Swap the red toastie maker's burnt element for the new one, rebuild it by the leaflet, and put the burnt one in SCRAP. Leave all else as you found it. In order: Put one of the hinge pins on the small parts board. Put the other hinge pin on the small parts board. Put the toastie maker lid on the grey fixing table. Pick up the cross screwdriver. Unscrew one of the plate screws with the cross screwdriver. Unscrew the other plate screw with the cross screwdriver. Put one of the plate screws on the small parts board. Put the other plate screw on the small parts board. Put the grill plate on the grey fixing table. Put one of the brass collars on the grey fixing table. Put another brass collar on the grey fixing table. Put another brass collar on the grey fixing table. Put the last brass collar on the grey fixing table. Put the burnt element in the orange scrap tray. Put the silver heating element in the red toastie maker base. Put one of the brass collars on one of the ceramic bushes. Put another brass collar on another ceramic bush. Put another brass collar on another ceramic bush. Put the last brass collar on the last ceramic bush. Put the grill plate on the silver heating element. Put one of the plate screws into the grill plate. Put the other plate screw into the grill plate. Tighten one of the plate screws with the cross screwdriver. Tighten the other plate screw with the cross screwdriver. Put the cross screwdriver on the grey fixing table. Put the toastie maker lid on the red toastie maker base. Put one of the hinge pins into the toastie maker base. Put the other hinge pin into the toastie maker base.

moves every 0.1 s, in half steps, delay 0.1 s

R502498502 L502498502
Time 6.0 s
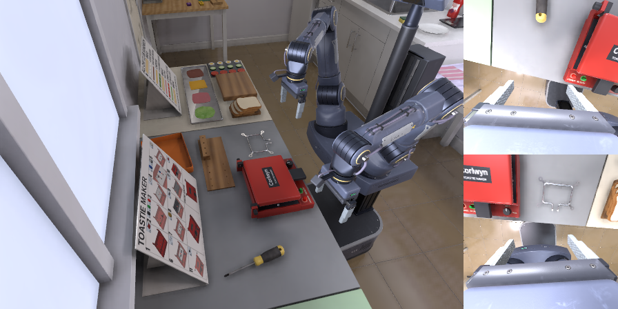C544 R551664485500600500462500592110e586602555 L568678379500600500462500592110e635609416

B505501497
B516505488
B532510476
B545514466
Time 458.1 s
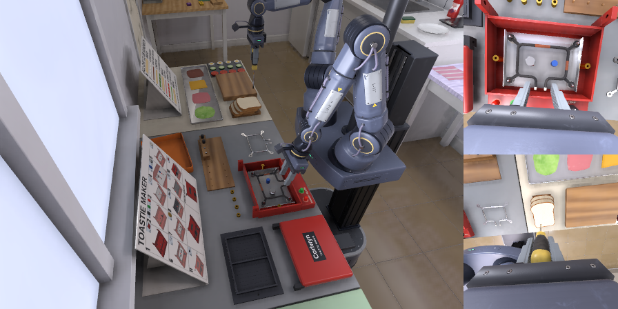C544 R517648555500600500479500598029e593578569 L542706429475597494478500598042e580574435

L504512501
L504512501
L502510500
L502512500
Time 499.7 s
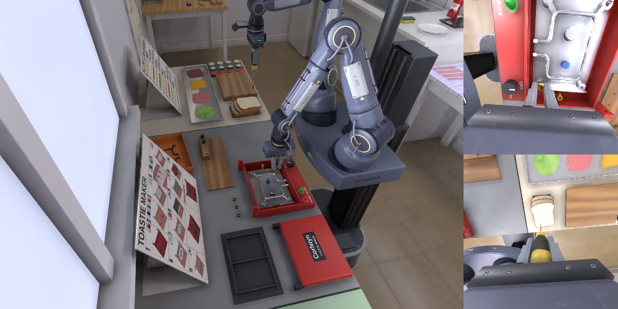C544 R517648555500600500479500598029e593578569 L537708447500600500402500479013e573581457

hold
L504502499
hold
L502504498
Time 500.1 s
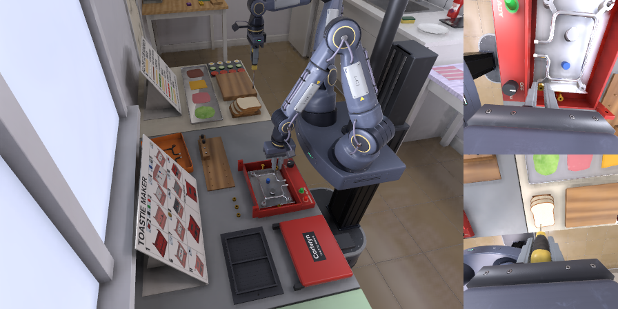C544 R517648555500600500479500598029e593578569 L537709447500600500402500479013e573581457

hold
L500502498
L502502498
L502502498
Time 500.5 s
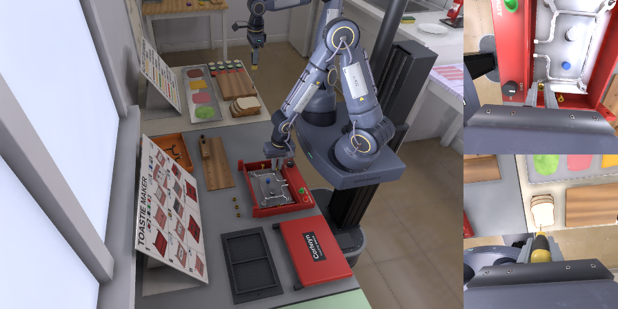C544 R517648555500600500479500598029e593578569 L537709447500600500402500479013e572581457

L502502498
L502502498
L502504498
hold
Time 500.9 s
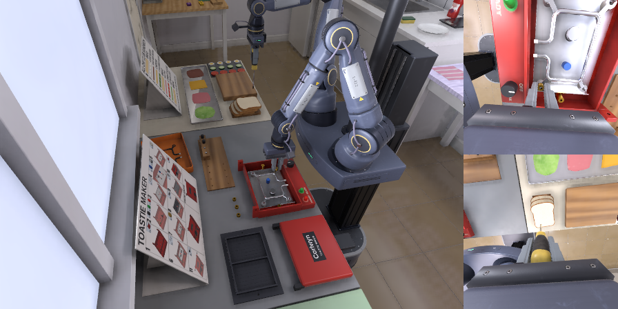C544 R517648555500600500479500598029e593578569 L537710447500600500402500479013e571582457

L500502500
L502502500
hold
L502498498
hold
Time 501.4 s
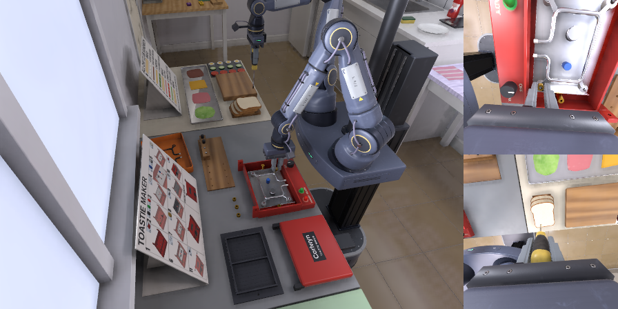C544 R517648555500600500479500598029e593578569 L537710447500600500402500479013e571582457

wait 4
L502502500
hold
L502504498
hold
L502506498
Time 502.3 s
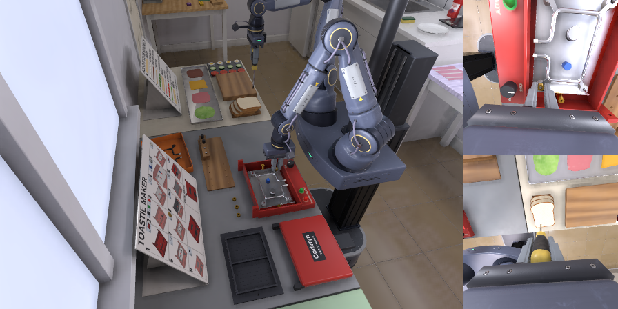C544 R517648555500600500479500598029e593578569 L537710447500600500402500479013e571582457

L502508498
hold
hold
hold
hold
hold
hold
hold
L502504498
hold
L502500498
hold
L502498498
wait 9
L502500498
hold
hold
L502500498500498500514
L502500498500498500509
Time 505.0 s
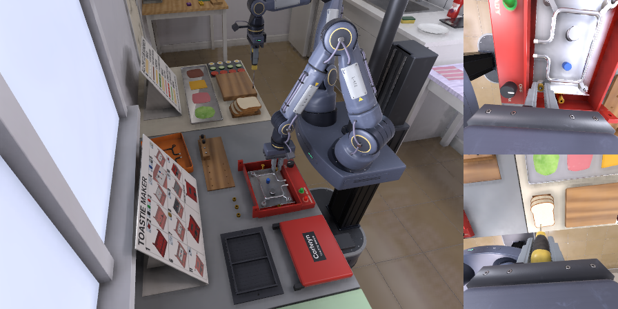C544 R517648555500600500479500598029e593578569 L537711447500600500402500479013e571582457

hold
hold
hold
hold
